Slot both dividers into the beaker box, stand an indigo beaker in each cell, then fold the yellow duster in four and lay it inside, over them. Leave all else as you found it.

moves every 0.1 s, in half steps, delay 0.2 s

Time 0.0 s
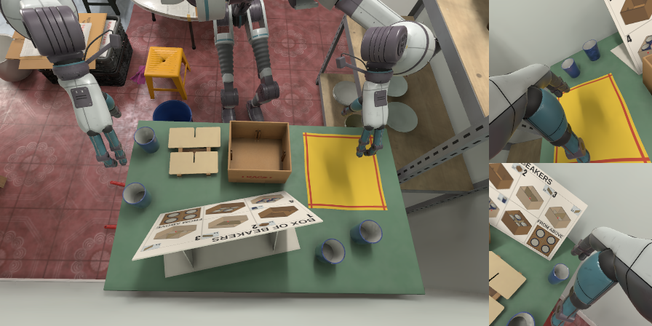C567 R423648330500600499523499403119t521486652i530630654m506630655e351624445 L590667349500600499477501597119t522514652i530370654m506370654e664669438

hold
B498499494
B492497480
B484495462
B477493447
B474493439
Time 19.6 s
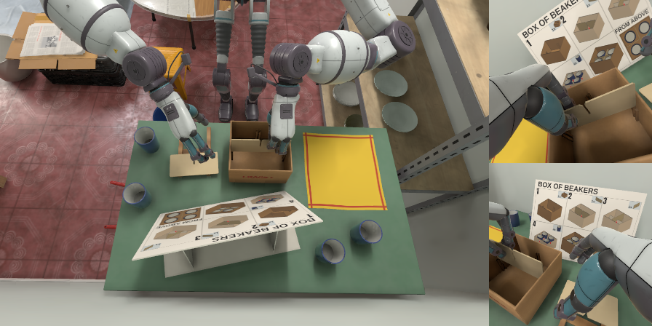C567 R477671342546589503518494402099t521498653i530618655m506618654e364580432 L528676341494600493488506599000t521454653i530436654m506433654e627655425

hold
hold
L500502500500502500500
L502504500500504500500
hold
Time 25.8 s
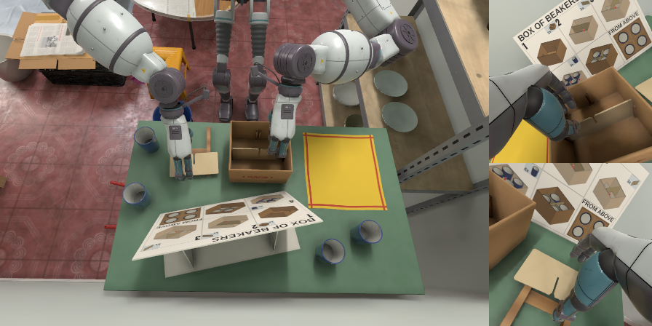C567 R460694336500600499505499400106t521495653i530622655m506621654e375584420 L528676342493600494495506600024t521465653i530420655m506420655e629654427

R501536496500496500500t500511500i500490500m500489500
R500528498t500511500i500490500m500489500
R500524500t500509500i500491500m500495500
R500514500t500498500i500501500m499500500
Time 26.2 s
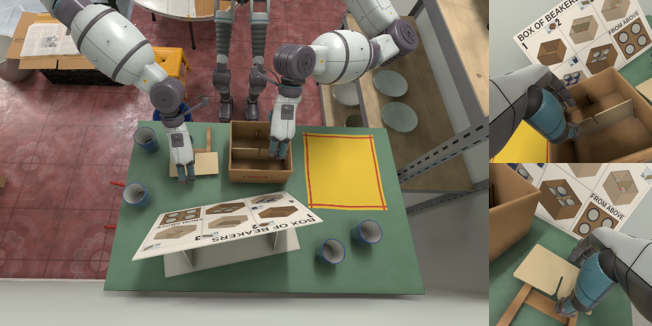C567 R460701333500600501510501400082t522507653i530609655m506609654e377587418 L528677341493600494495506600036t521470653i530414655m506414655e629654427

Rt500502500i500501500m500499500 L498500498502500500500
L484490488505502503500
L470478477511504507500
Ri500499500 L458466468516504510500
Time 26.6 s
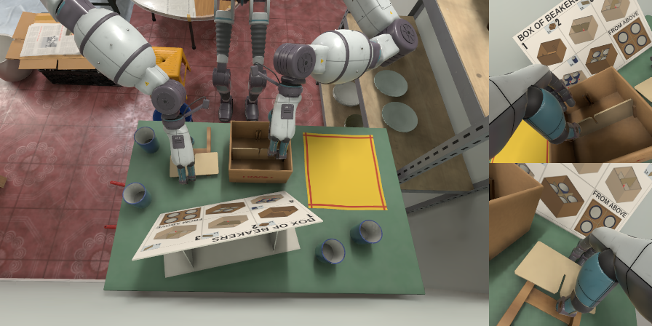C567 R461703333500600500510500400080t521507653i530608655m506607655e378589417 L528676341493600495495505600036t521470653i530414655m506414655e629654426

R498500500 L451462464520506511500
R496476499 L445460463520506513500
R492448498496500501500t500503500 L445460463520506513500
R479424493482498506500 L446458465520506513500e441476454
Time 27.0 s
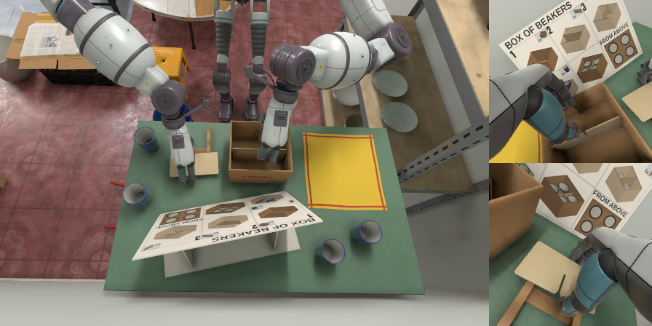C567 R460703334500600501510501400080t521507653i530608655m506607655e378589417 L518669336486599507499493600036t521470653i530414655m506414655e620652419

R464420488467496511500 L444460467520506513500e440474456
R456422484458494515500 L443460464520506513500
R461426483453492518500 L441462464520506513500
R474430488451492517500 L443464464520506513500
